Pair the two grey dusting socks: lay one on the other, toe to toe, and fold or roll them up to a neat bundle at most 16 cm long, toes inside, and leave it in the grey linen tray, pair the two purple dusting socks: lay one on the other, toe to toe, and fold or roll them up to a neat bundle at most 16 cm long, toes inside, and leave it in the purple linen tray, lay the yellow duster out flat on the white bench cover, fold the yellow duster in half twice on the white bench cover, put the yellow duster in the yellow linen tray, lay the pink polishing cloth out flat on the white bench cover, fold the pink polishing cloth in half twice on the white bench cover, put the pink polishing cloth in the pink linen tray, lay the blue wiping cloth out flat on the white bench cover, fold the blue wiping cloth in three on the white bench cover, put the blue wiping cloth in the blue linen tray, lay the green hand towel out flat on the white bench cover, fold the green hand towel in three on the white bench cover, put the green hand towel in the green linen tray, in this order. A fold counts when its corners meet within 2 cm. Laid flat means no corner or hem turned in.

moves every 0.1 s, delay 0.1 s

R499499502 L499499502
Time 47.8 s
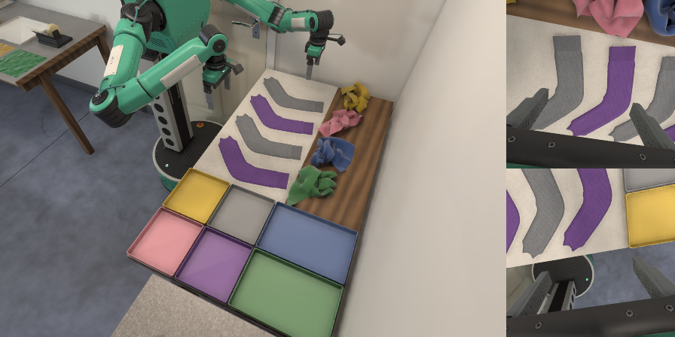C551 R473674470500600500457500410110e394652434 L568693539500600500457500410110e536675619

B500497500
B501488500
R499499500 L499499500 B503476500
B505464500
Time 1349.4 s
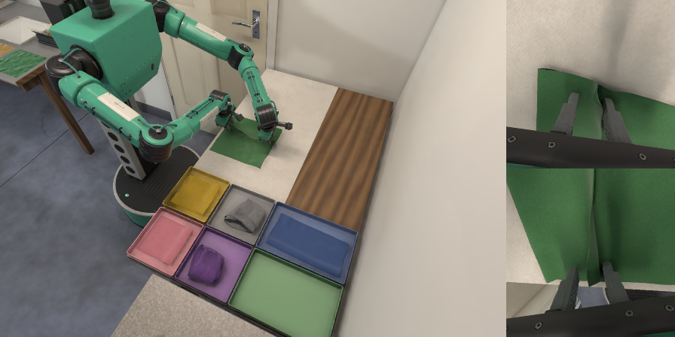C551 R476752515512596525459528413034e425678422 L523752492512596525459528413034e489692567

R496499493482500508500 L496499493482500509500
R497499494483500508504 L496499495483500509504
R497498496483500508500 L497498496483500508500
R498496498483500508500 L498497498484500507500
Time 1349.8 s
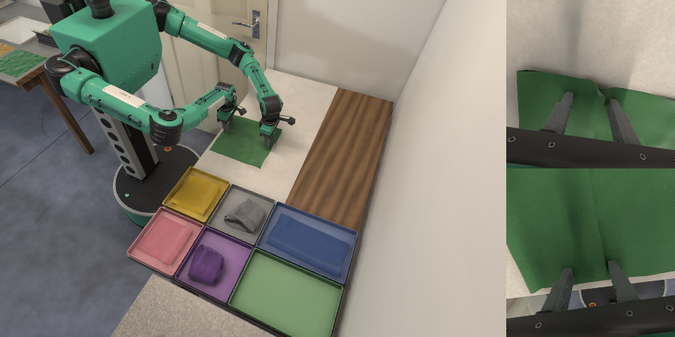C551 R475753512498600497458497409047e434670436 L521752490498600497457497410047e488697579

R498496500489500505500 L499496499489500505500
hold
hold
hold
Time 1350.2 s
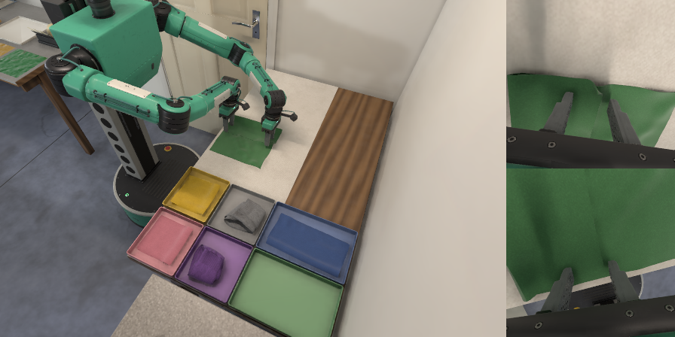C551 R474752512492598484458483411047e436669442 L521752489492598484458482411047e488699583

R499495499 L499494500
R499490500 L499489500
R497486498 L498486498501500499500
R496486494501500499500 L496486494502500499504
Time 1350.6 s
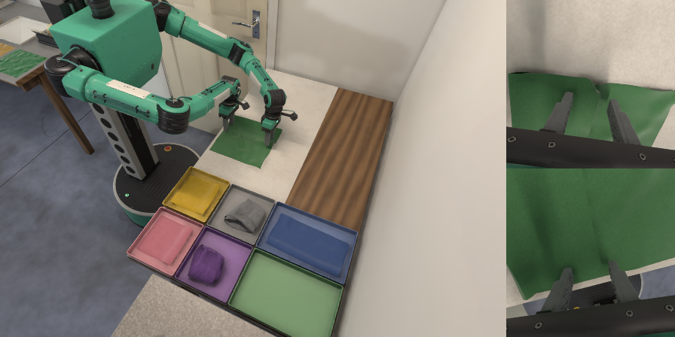C551 R474749511493599485458483411047e436667441 L521749489492598484458483411047e488697583

R494485488503500499500e495490483 L493485489503500499500
R493485483503500499500 L491486484503500498497
R491487478503500498500 L489488478503500498500e501491476
R489490474504500498504 L487489474504500498500
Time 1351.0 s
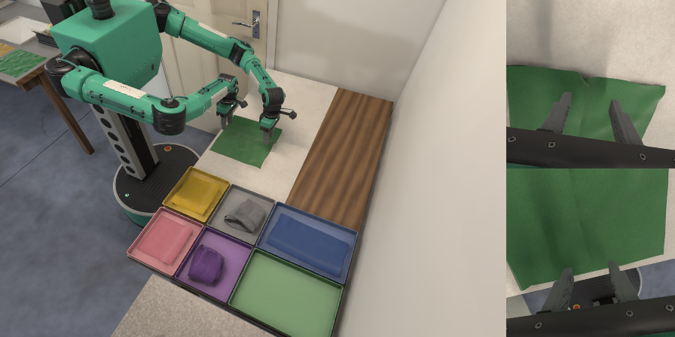C551 R473744507494599487458486410047e434664435 L519744485494599488458486410048e489696579

R487493471504500498500 L485491472504500498500
R486495470504500498497 L484494472504500498500
R486496471504500498500 L485496472504500498500
R487497472504500499500 L485497472504500498505
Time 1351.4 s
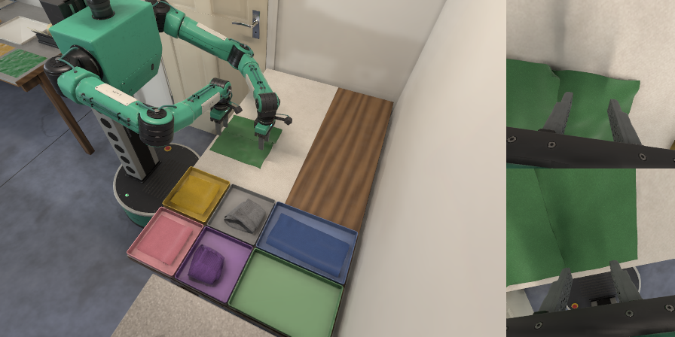C551 R468741496497600493458492410049e427662421 L514741474497600493458493410048e488692567

R488498475504500499500 L487498475503500498500
R489499478503500499500e480498476 L489499479503500498500
R491499482502500499500 L491499483502500499497
R493499486501501499504 L492499486502500499500
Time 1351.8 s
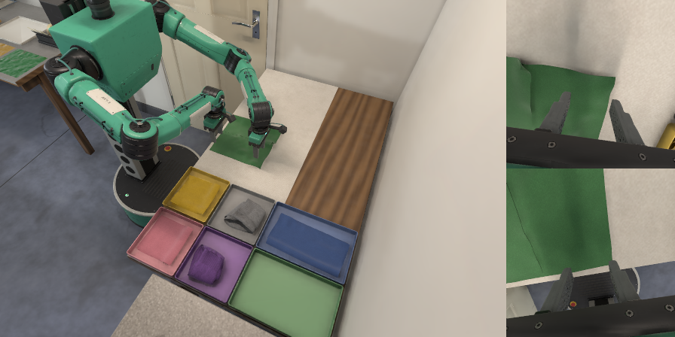C551 R463741485499600499458499409048e417662409 L509741463499600499457498410053e485690554

R496500493 L496499493
R498500499500500500497 L498500499500500499507
hold
hold
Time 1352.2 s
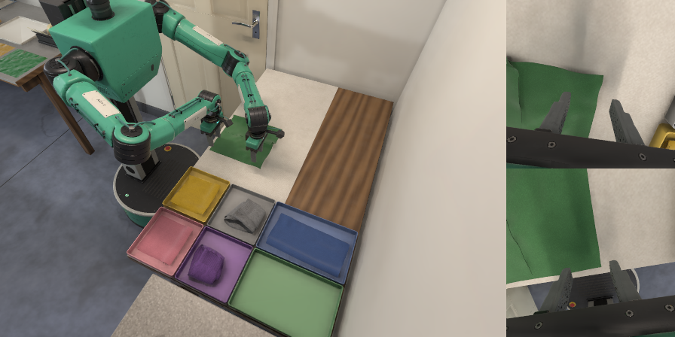C551 R461741481500600500457500410049e414661405 L507741459500600500457501410053e484690549

hold
hold
hold
hold
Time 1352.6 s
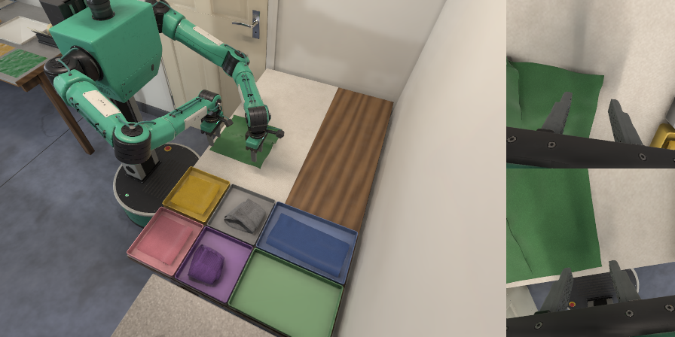C551 R462741481500600500457500409049e414661405 L507741459501600500457500410050e484690550

R500499501 L500498501
hold
L500499501
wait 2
L499503502499500501500e500498499
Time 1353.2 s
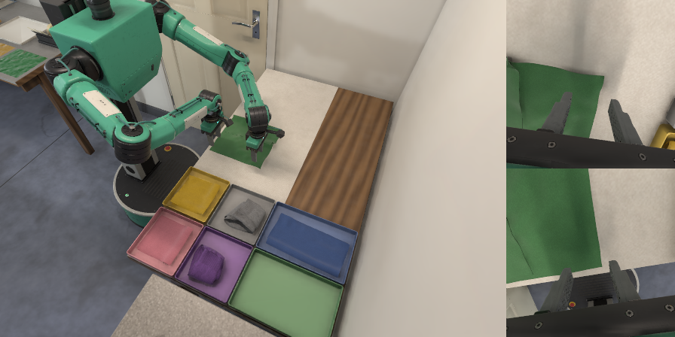C551 R462741481500600500457500409049e414661405 L507741459501600500457500410050e484690550

L499508502
L499514501497500501500
L497518501496500502500
L498518501496500502500
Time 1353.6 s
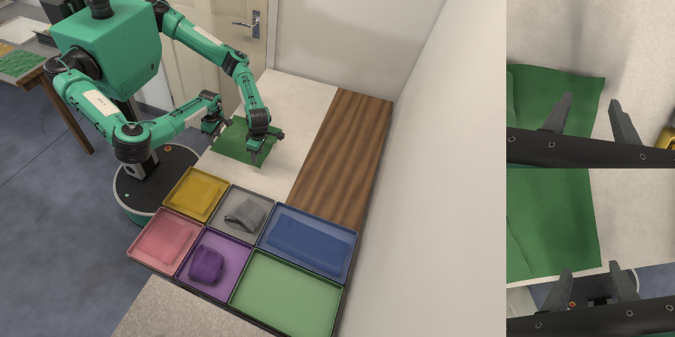C551 R462741481500600500458500409049e414661405 L507745459499600497457497410050e483691551

L499518501497500502500
L499516501497500501500
L498513501498500501500
L498506500
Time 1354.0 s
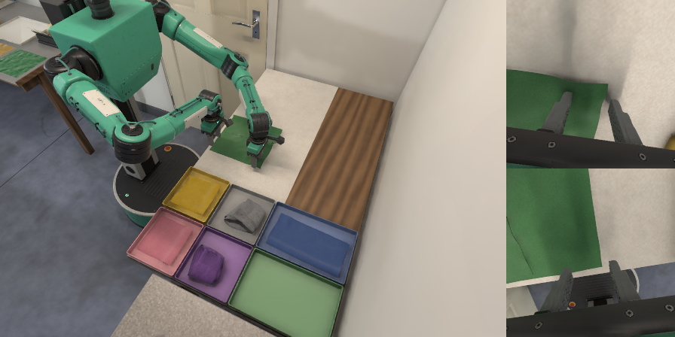C551 R462741481500600500457500409049e414661405 L507754460496600493458492410050e482696553

L498501498499500500500
L498500497
L497500496
L497500496
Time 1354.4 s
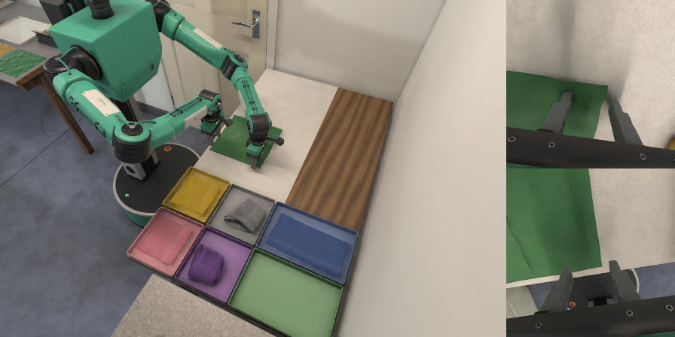C551 R462741481500600500457500409049e414661405 L506754459496600492458492410050e481697552

L497499497
L498494499
L499488501501500500500
L502479506506500497500
